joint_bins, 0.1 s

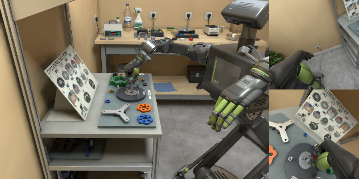R joints 65 75 -55 126 60 -89 63, 429 -337 99, -5 -1 -100, 95 -30 -5, 0, tips 15 35 124, 16 56 126, 6 45 62, -10 43 56, -22 41 51. L joints 117 80 -73 129 -86 97 -130, 350 306 261, -1 0 -100, -100 -1 1, 96, tips 15 12 123, 21 -106 124, 4 -106 125, -13 -107 122, -28 -104 102. Torso joints 356. Base. Camera 781 691 618, -30 -83 -46, -94 34 1

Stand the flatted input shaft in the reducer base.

127 128 127 129 124 127 134 1 128 128 128 128 128 128 128 128 128 128 128 128 128 128 128 128 128 128 128 128 128 128 255 128 128 128 128 128 128 128 128 128 128 128 128 128 128 128 128 128 128 128
